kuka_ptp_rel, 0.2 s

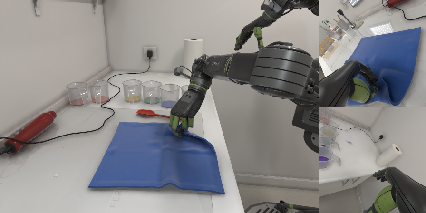R joints 144 9 -93 99 -73 87 -91, 355 62 1135, 0 0 -100, 100 0 0, 96, tips 15 -12 123, 21 106 124, 4 106 125, -13 107 122, -28 104 102. L joints 20 112 -22 126 77 -100 126, 282 513 925, -1 -1 -100, 16 -99 1, 1, tips 16 -43 121, 23 -59 125, 7 -58 124, -10 -42 56, -22 -42 51. Torso joints 308. Camera -162 945 1281, 72 -56 -40, -61 -79 0

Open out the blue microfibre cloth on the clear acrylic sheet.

R: PTP_REL {A1 0.00, A2 0.05, A3 0.00, A4 0.06, A5 -0.01, A6 -0.02, A7 0.02}
L: PTP_REL {A1 -0.44, A2 0.73, A3 0.98, A4 0.18, A5 0.94, A6 -0.05, A7 0.06}
L: GRIP(0.0)
L: SET_thumb({thumb_x 0.5, thumb_y -1.2, thumb_z -0.2})
L: SET_index({index_x 0.2, index_y 0.9, index_z -0.1})
L: SET_middle({middle_x -0.3, middle_y 1.0, middle_z -0.1})
